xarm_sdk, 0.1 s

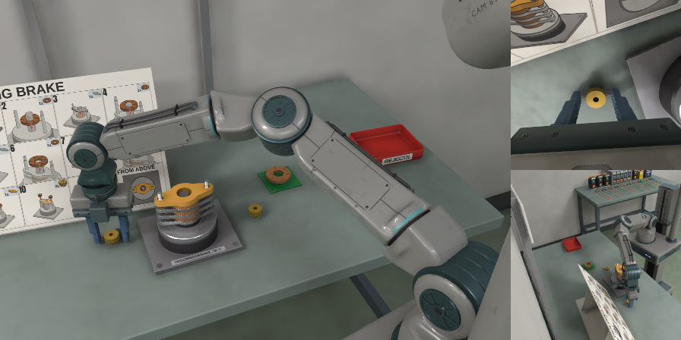R 610 368 867, 0 0 -100, -47 -88 0, 48. Camera -237 526 1657, 68 -40 -61, -52 -86 -1
arm.set_servo_cartesian([609.5, 368.4, 866.7, 179.8, 0.1, -28.3])
arm.set_gripper_position(367)

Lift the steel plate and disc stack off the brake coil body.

arm.set_servo_cartesian([609.6, 368.5, 868.5, 179.8, 0.1, -28.8])
